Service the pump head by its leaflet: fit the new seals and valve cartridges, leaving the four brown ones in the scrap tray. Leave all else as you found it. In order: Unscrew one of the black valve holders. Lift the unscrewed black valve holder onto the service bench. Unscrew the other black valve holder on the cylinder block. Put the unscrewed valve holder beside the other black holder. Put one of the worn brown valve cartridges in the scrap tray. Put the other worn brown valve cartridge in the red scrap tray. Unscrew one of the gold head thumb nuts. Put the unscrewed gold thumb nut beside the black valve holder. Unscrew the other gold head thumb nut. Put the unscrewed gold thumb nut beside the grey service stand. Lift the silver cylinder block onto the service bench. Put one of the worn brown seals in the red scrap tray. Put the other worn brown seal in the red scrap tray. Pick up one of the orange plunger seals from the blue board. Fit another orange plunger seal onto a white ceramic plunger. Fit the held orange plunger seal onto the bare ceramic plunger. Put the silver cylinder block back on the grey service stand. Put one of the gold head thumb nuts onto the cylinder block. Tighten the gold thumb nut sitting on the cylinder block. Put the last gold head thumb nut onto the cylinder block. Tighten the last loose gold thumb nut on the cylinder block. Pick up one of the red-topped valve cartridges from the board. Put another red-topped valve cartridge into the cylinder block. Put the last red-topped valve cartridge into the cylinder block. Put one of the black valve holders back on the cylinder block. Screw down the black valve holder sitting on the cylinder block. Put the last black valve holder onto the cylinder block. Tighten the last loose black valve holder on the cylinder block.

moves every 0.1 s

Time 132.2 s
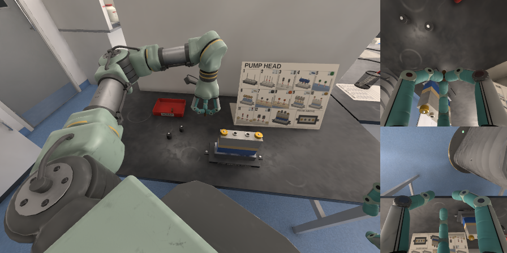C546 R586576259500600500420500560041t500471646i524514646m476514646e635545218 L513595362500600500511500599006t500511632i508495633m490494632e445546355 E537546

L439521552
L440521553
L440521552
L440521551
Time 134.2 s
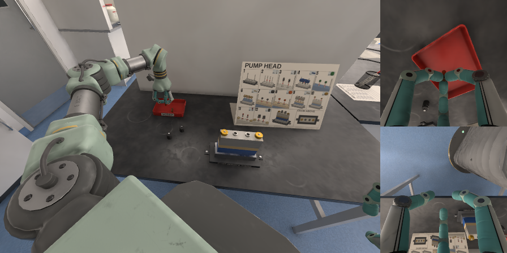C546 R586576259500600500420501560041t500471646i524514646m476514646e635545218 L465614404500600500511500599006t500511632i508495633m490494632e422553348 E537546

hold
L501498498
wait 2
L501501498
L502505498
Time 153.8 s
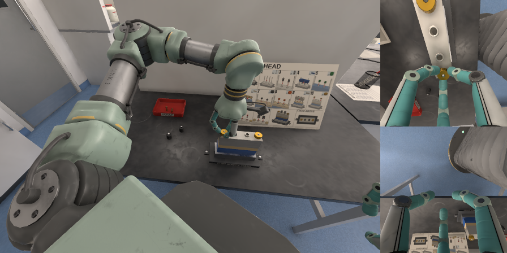C546 R586576259500600500420500560041t500471646i524514646m476514646e635545218 L531592332501600500532500405019t500517646i516493646m485490646e463530353 E537546

L498498500500422500500t500492497i488503495
L498498500500422500500t500493497
L498498499500421500500i488502495
L498498498500421500500
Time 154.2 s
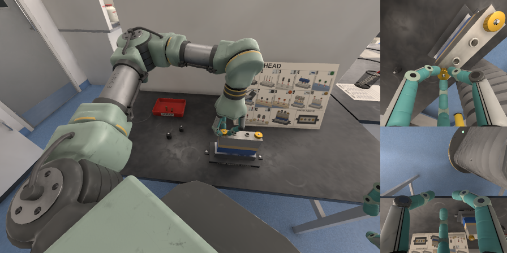C546 R586576259500600500420500560041t500471646i524514646m476514646e635545218 L530592332500600500593500463019t500517646i515493646m484491646e463534354 E537546

L498498498500421500500
L498498498500422500500
L499498498500422501500
L499498498500422501500
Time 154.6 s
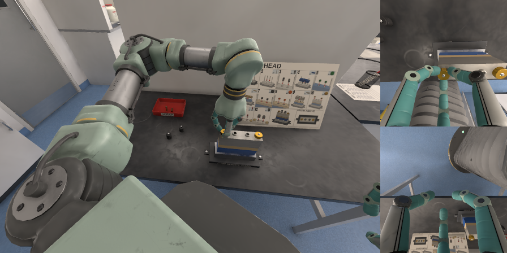C546 R586576259500600500420500560041t500471646i524514646m476514646e635545218 L530592332500600500588500548019t500517646i515493646m484491646e464538354 E537546

L499498498500422501500
L499498498500422500500
L500499498500422500500
L500499498500421500500
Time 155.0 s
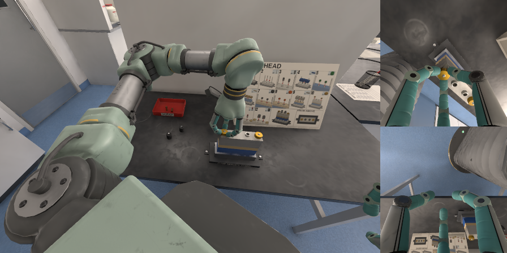C546 R586576259500600500420500560041t500471646i524514646m476514646e635545218 L530592332500600500531500595019t500517646i515493646m484491646e465543355 E537546

L500499499500421500500e508521501
L500498499500421500500i488501495m510508494
L500498499500422500500
L500498500500422500500
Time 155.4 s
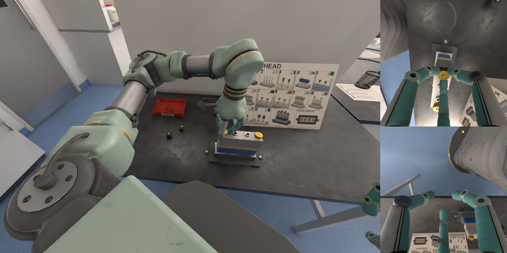C546 R586576259500600500420500560041t500471646i524514646m476514646e635545218 L530592332500600500438500578019t500517646i515492646m484491646e466550356 E537546

L500499499500422500500
L500499499500426500500
L500499500500446500500
L500499500500469500500
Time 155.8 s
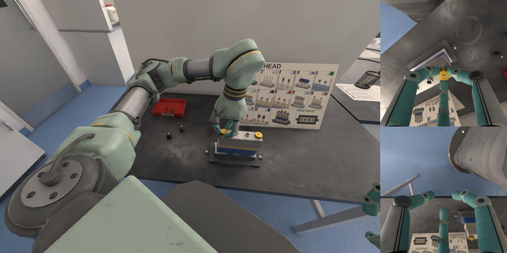C546 R586576259500600500420500560041t500471646i524514646m476514646e635545218 L530592332500600499400500510019t500517646i514492646m484491646e468555356 E537546

hold
hold
hold
hold
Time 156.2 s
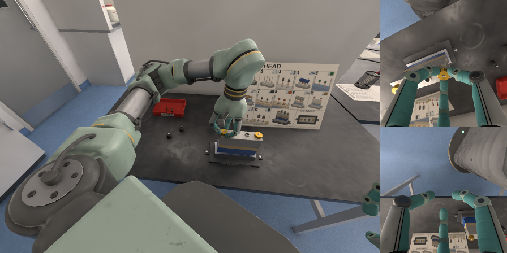C546 R586576259500600500420500560041t500471646i524514646m476514646e635545218 L530592332500600499400500498019t500517646i514492646m484491646e469556356 E537546

L499498500500502500500t500496499i494501498m505504498
L500498500500506500500t500499500i499500500m501500500
L500496500500517500500t500502500i501499500m499499500
L499494500501529500500t500503500i502498500m498499500
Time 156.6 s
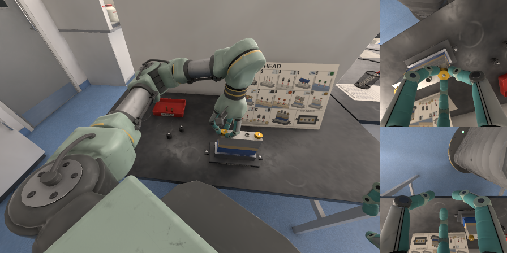C546 R586576259500600500420500560041t500471646i524514646m476514646e635545218 L530591332500600499400500508022t500519647i516491647m483491647e469555355 E537546

L499492500501547499500t500503499i503498499m497498499
L499492499500563500500
L499494499500573500500t500502500i503499500e495482500
L500496499500578500500m499499500
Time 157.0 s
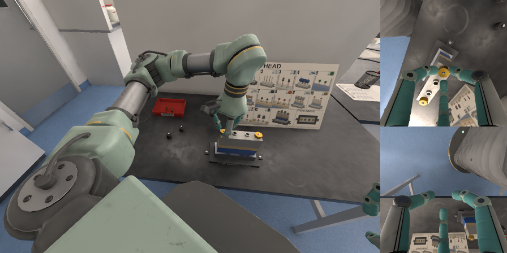C546 R586576259500600500420500560041t500471646i524514646m476514646e635545218 L530590332499600500427500569028t500522646i519490646m480489646e467549355 E537546

L499498499500579500500i502499501
L499499499500580500500t500501500
L499499499500580500500
L499499499500580500500
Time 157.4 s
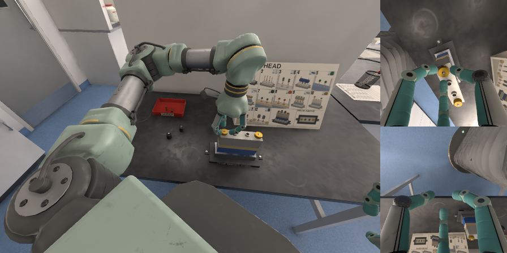C546 R586576259500600500420500560041t500471646i524514646m476514646e635545218 L530589332499600500507500600030t500523646i520489647m480489646e466543355 E537546

L499499499500580500500
L499499499500580500500
L499498500500580500500
L499498500500580500500
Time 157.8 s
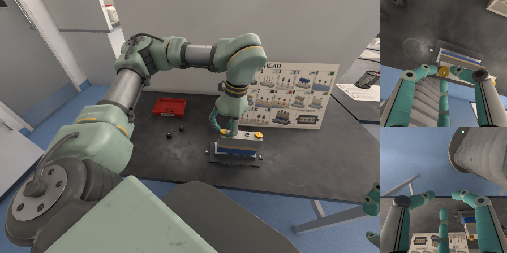C546 R586576259500600500420500560041t500471646i524514646m476514646e635545218 L530589332499600501582500557030t500523646i520489647m480489646e464537354 E537546

L499498500500579500500
L499499499500579500500
L499499499500580500500
L499499499500580500500
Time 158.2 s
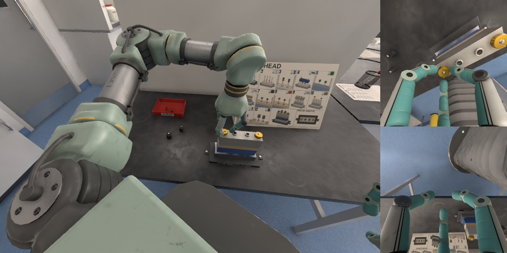C546 R586576259500600500420500560041t500471646i524514646m476514646e635545218 L530589332500600501596500473030t500523646i520489647m480489646e464532353 E537546

L499499499500580500500
L499499499500580500500
L499499499499580500500
L499499499500580500500
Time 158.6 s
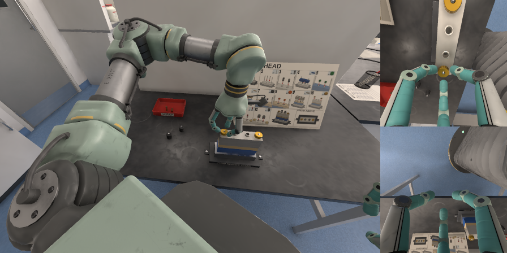C546 R586576259500600500420500560041t500471646i524514646m476514646e635545218 L530589332500600500540500408030t500523646i520489647m480489646e463528352 E537546

L499501500500580500500
L499503500500580500500
L499504500500580500500
L498505499500576500500
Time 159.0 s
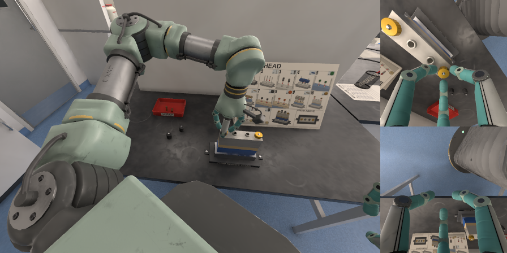C546 R586576259500600500420500560041t500471646i524514646m476514646e635545218 L530591332500600500454500411030t500523646i520489647m480489646e463526351 E537546

L499504499500555500500
L499502499500531500500
hold
L499499499500504500500
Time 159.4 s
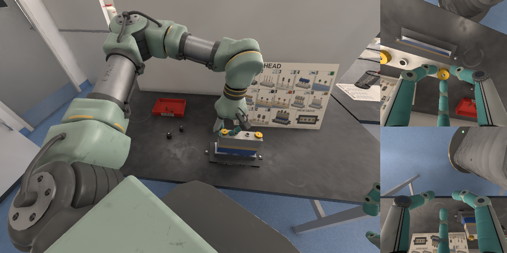C546 R586576259500600500420500560041t500471646i524514646m476514646e635545218 L530592332500600500424500434030t500523646i520489647m480489646e463525351 E537546

hold
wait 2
L499499500500498500500t500496500i495502500m503502501
L500499500500496500500
L500499500500494500500t500496500i495503500m504502500
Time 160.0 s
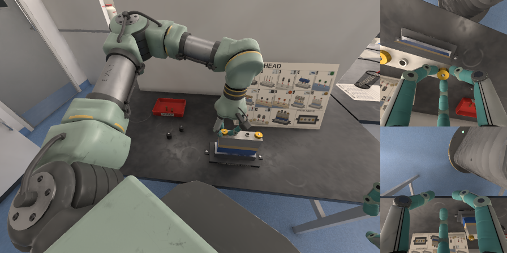C546 R586576259500600500420500560041t500471646i524514646m476514646e635545218 L530592332500600500425500434025t500520646i517490647m482490647e463525351 E537546

L500499499500492500500t500496500i498501500m505503500
L500499499500481500500t500501500i500500499m505503500
L500499499500467500500t500501500
L500499499500449500500t500497499i495503498m503502498
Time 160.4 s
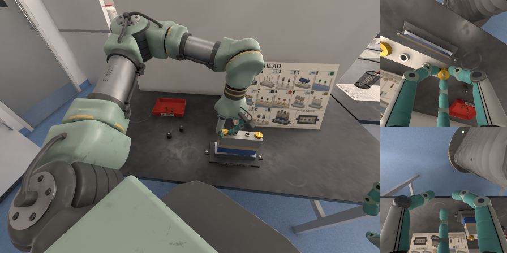C546 R586576259500600500420500560041t500471646i524514646m476514646e635545218 L531592332500600500438500421022t500520647i517491647m485491648e463525351 E537546

L499499499500436500500t500492497i490505496m507504495
L499499499500427500500t500492497i489506496m508506495
L499498499500423500500t500492497m509508495
L499498499500422500500t500492496i490505495m509509494e501514504
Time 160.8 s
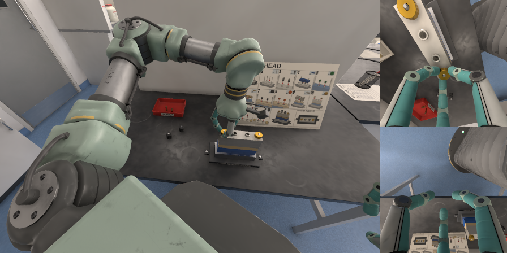C546 R586576259500600500420500560041t500471646i524514646m476514646e635545218 L531592332500600500508500400019t500518646i515492646m486490647e463528352 E537546

L499498499500421500500t500491496i489506495m510509494
L499498499501421500500
L499498499501421500500
L500498498501421500500
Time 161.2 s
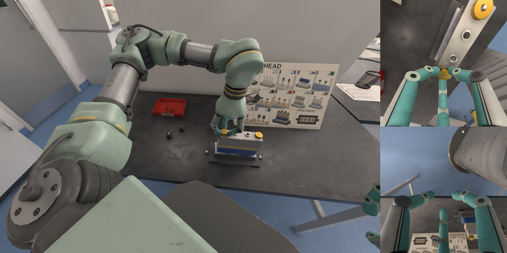C546 R586576259500600500420500560041t500471646i524514646m476514646e635545218 L530592332500600500582500443018t500518646i514492646m486490646e464532353 E537546

L500498499500421500500
L500498499500421500500
L500498499500421500500
L500498499500421500500i489506494m508509494
